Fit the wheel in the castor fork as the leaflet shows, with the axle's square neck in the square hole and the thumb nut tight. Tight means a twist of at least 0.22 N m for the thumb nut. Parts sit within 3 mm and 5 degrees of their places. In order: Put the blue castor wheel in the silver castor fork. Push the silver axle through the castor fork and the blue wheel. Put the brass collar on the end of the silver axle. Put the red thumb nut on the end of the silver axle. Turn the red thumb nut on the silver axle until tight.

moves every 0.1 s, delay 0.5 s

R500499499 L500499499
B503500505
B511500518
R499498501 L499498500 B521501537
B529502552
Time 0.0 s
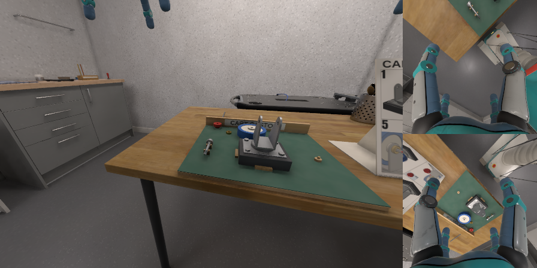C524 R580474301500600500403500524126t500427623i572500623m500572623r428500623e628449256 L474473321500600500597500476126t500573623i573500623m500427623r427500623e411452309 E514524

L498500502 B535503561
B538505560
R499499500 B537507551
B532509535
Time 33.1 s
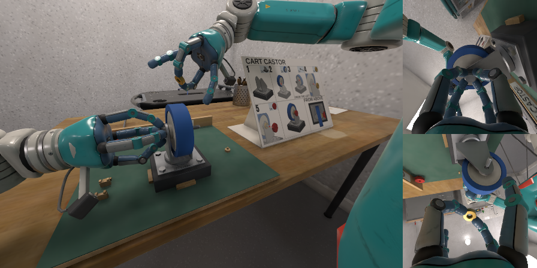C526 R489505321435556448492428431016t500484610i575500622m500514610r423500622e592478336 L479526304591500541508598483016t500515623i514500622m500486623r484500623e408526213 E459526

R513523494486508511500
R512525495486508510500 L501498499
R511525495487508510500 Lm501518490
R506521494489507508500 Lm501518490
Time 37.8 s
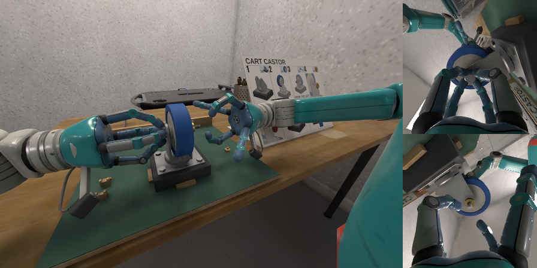C526 R503526314408500460510403477040t500473611i596500609m500526611r404500609e616508308 L479526304591500540508598482016t500515623i514500623m500486623r485500623e408526214 E459526

Rt500481512i490500508m500519512r510500508 Lt501487493i487499494m503518490r516499492
Rt500464513i482500512m500531513r518500512 Lt501487493m503518490r516499492
R500498500t500464508i480500512m500536508r520500512 Lt501487493i487499493m503518490r516499491
Rt500475501i485500508m500526502 Lt501487493i487499493m503518490r516499491
Rt500486498m500517498 Lt501487493m503518490r516499492
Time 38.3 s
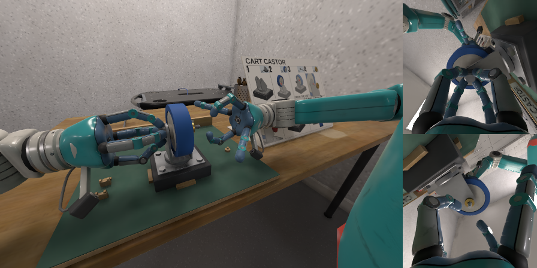C526 R503526314408500460511403477040t500473611i596500609m500527611r404500609e616508307 L479526304591500540508598482016t500515623i514500623m500486623r485500623e408526214 E459526

Lt501487493i487499494m503518490r516499492
Lt501487493i487499494m503518490r516499492
R501498500t500500499i498500500m500501499r502500500 Lt501487493i487499494m503518490r516499492
R505498504502499499500 Lt501487493i487499494m503518490r516499492
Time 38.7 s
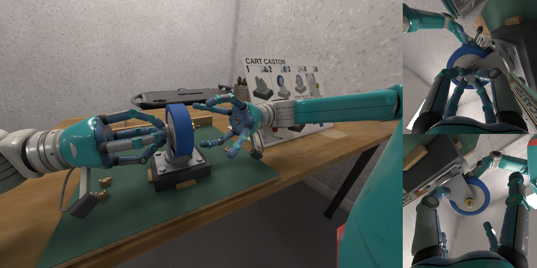C526 R503526314408500460511403477101t500441625i581500620m500555625r419500619e616508307 L479526304591500540508598482016t500515623i514500623m500486623r485500623e408526214 E459526

R507497508503499496500t500504500i496500500m500497500r504500500 Lt501487493m504518490r516499492
R499496512506498492500t500504501i495500501m500495501r504500501 Lt501487493m504518490r516499492
R488495515510497489500t500508502i489500503m500489503r511500503 Lt501487493i487499493m504518490r516499492
R483495518512496487500t500504500i496500500m500496500r504500500 Lt501487493m504518490r516499492
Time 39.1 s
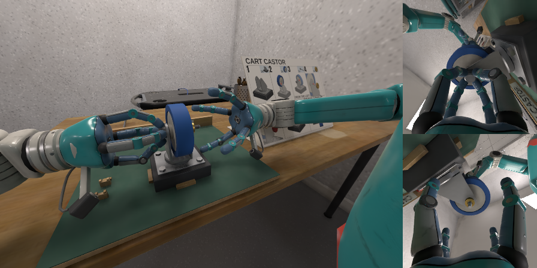C526 R503526314408500460511403477126t500428623i573500623m500572624r427500623e616508308 L479526304591500540508598482016t500515623i514500623m500486623r485500623e408526214 E459526

R482494517512496486500t500506499i494500499m500494499r506500499 Lt501487493m504518490r516499492
R482494517512497486500t500500499i501500499m500501499r499500499 Lt501487493i487499494m504518490r516499492
R483495517512497486500t500504501i493500501m500493501r506500501 Lt501487493i487499494m504518490r516499492
R483495517512496486500t500503500i497500499m500497499r502500499 Lt501487493i487499494m504518490r516499492
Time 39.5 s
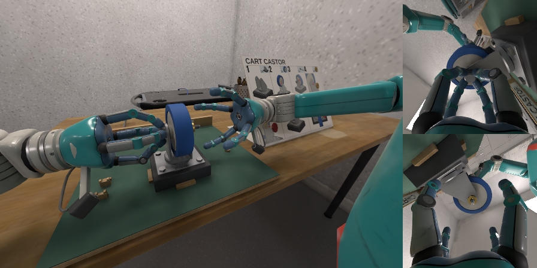C526 R504526318409507458505404472125t500431623i569500624m500569624r431500624e616503311 L479526304591500541508598482016t500515623i514500623m500486623r484500623e408526214 E459526

R483494517513496486500t500511500i494500499m500493499r509500499e474485520 Lt501487493i487499494m504518490r516499492
R483494516512496487500t500510499i492500499m500492499r508500499 Lt501487493i486499494m504518490r516499492
R482495516512497487500t500501500i499500500m500499500r500500499 Lt501487493i486499493m504518490r516499492
R481495516513497486500t500502500i492500500m500493500r506500500 Lt501487493i486499493m504518490r516499492
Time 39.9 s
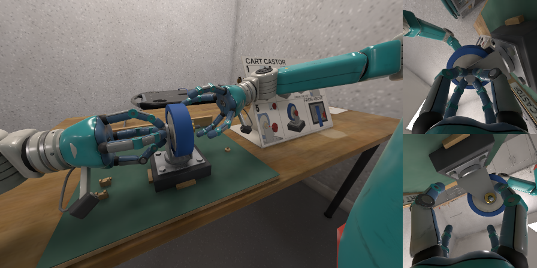C526 R496525325416533457488411455111t500437623i562500624m500562624r438500624e607490325 L479526304591500541508598482016t500515623i514500623m500486623r485500623e408526214 E459526

R480496515512497486500i494500500m500494500r506500500 Lt501487493i486499493m504518490r516499492
R479497513512497486500t500509500i490500500m500489500r511500500 Lt501487493i487499493m504518490r516499492
R477499510512496487500t500510500i489500500m500489500r511500500 Lt501487493i487499493m504518490r516499492
R474500508512496487500t500509500i490500500m500490500r511500500 Lt501487493i486499493m504518490r516499492
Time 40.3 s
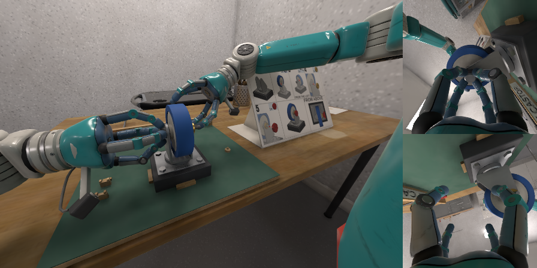C526 R489524333428557460475425439096t500446624i556500623m500555623r445500624e596483334 L479526304591500541508598482016t500515623i514500623m500486623r485500623e408526214 E459526

R472502506512496486500t500506500i495500500m500495500r505500500 Lt501487493i487499493m504518490r516499492
R468504503512497486500t500505500i496500500m500496500r504500500 Lt501487493i487499493m504518490r516499492
R465506499512497487500t500504500 Lt501487493i487499493m504518490r516499492
R460510495512496487500t500503499i494500499m500494499r506500499 Lt501487493i487499493m504518490r516499492
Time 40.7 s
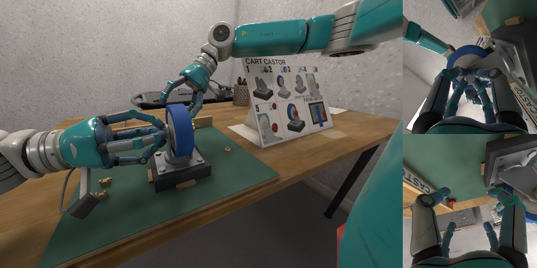C526 R480524340444577470464444425086t500449624i548500624m500548623r451500623e581480341 L479526304591500540508598482016t500515623i514500623m500486623r485500623e408526214 E459526

R456513491512496487500t500507498i489500497m500489497r512500497 Lt501487493i487499494m504518490r516499492
R454515488512497488500t500501500i500500499m500501500r500500499 Lt501487493i487499494m504518490r516499492
R455515487511497488500i503500500r497500500 Lt501487493i486499493m504518490r516499492
R462513488510497490500i506500501m500506501r494500501 Lt501487493i486499493m504518490r515499492
